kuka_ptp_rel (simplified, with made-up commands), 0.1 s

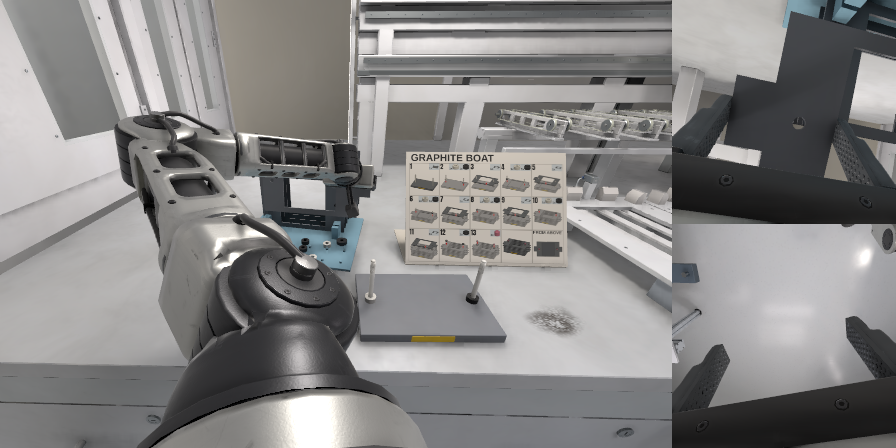R joints 94 19 68 110 79 108 49, 160 -554 1023, 0 0 -100, 0 100 0, 110. L joints 66 123 -77 106 42 -50 78, 260 742 1017, 35 78 -51, -91 41 0, 92. Torso joints 358. Base. Head 77 28. Camera 60 89 1260, 20 86 -47, 97 -23 0

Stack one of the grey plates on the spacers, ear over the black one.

R: PTP_REL {A1 -0.05, A2 0.03, A3 0.10, A4 0.01, A5 0.07, A6 -0.05, A7 -0.01}
L: PTP_REL {A1 -0.64, A2 -3.29, A3 4.23, A4 -1.09, A5 5.40, A6 -5.63, A7 -3.47}
L: GRIP(82.4)
